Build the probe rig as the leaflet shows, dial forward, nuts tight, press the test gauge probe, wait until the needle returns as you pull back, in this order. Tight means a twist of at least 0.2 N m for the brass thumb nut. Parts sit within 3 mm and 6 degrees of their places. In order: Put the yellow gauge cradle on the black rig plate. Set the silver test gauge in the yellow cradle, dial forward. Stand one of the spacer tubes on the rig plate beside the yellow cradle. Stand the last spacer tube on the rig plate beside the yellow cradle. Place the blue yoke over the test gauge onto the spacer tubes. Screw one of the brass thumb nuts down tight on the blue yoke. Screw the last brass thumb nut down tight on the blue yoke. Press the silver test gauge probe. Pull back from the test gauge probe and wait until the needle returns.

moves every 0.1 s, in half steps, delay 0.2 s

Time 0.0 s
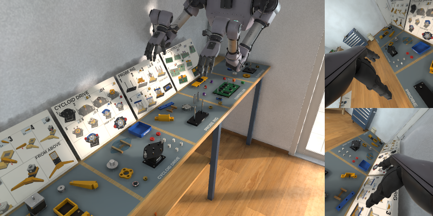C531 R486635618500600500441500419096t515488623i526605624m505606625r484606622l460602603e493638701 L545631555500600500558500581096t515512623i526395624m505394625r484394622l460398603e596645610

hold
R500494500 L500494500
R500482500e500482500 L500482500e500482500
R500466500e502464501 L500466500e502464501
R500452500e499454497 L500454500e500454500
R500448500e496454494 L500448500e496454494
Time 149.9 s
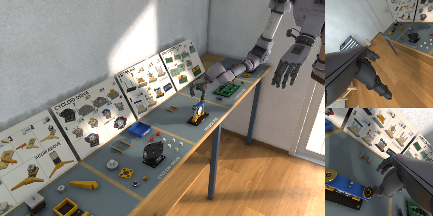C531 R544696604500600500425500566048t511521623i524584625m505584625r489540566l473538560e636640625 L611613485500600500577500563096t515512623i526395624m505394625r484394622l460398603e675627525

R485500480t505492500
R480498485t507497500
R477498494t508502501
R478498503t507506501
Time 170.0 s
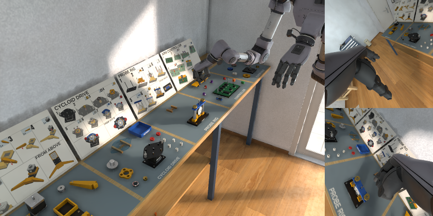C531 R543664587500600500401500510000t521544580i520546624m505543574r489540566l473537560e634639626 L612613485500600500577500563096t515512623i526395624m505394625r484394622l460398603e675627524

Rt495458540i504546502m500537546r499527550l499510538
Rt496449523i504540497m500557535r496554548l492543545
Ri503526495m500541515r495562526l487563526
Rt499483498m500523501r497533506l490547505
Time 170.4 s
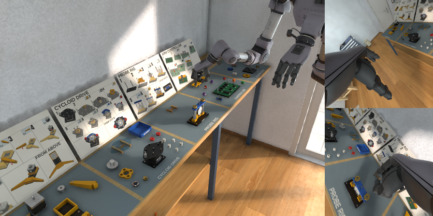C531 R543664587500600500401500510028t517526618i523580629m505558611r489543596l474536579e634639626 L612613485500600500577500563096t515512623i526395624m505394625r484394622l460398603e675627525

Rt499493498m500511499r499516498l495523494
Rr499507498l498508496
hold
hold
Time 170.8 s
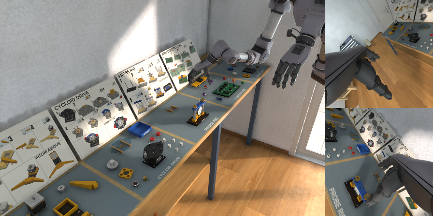C531 R543664587500600500401500510096t515489623i526605624m505604625r484603623l461598605e634639626 L612613485500600500577500563096t515512623i526395624m505394625r484394622l460398603e675627524

hold
hold
hold
hold
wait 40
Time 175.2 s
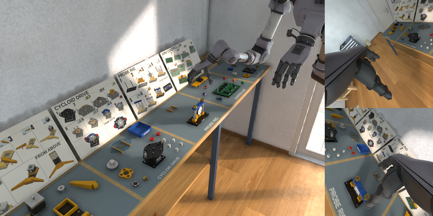C531 R543664587500600500401500510096t515487623i526606624m505606625r484606622l461600604e634639626 L612613485500600500577500563096t515512623i526395624m505394625r484394622l460398603e675627524

hold
hold
hold
hold
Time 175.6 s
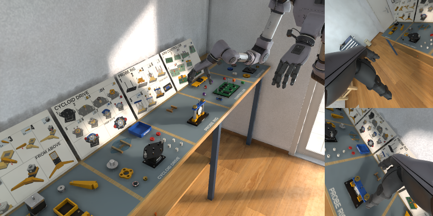C531 R543664587500600500401500510096t515487623i526606624m505606625r484606622l461600604e634639626 L612613485500600500577500563096t515512623i526395624m505394625r484394622l460398603e675627524

hold
hold
hold
hold
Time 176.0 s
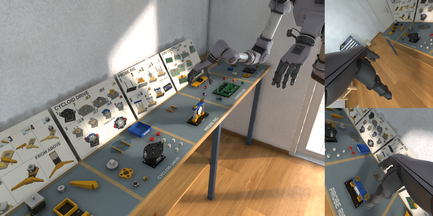C531 R543664587500600500401500510096t515487623i526606624m505606625r484606622l461600604e634639626 L612613485500600500577500563096t515512623i526395624m505394625r484394622l460398603e675627524

hold
hold
hold
hold
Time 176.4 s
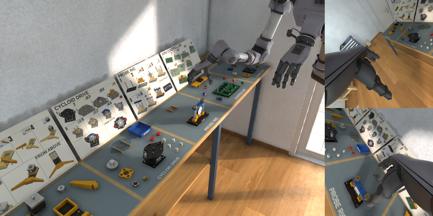C531 R543664587500600500401500510096t515487623i526606624m505606625r484606622l461600604e634639626 L612613485500600500577500563096t515512623i526395624m505394625r484394622l460398603e675627524

hold
hold
hold
hold
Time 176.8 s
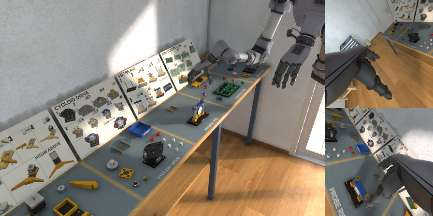C531 R543664587500600500401500510096t515487623i526606624m505606625r484606622l461600604e634639626 L612613485500600500577500563096t515512623i526395624m505394625r484394622l460398603e675627524

done
